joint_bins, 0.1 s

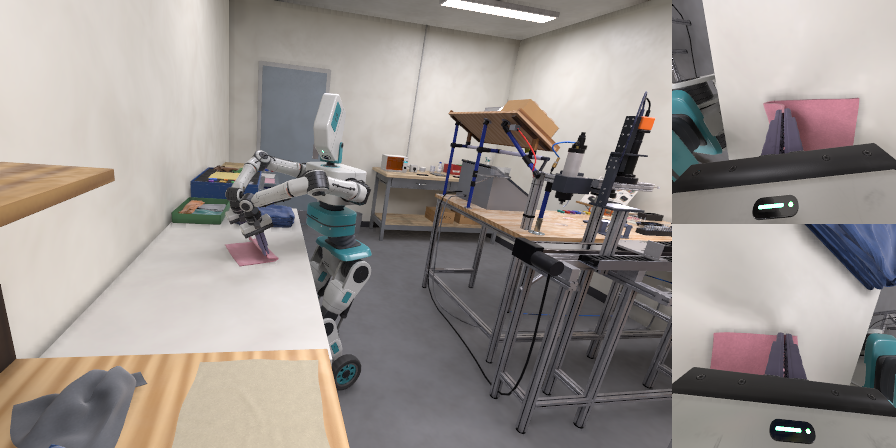R joints 106 2 -130 67 -52 92 140, 445 -124 875, -36 -33 -87, -93 7 36, 3. L joints 107 23 -125 80 -47 76 130, 442 121 872, -36 -13 -92, 93 -3 -36, 3. Torso joints 330. Base. Camera 953 1465 1455, -52 -80 -29, -85 52 9

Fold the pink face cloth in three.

124 127 128 124 126 128 127 0 125 127 127 126 127 127 127 1 128 128 128 128
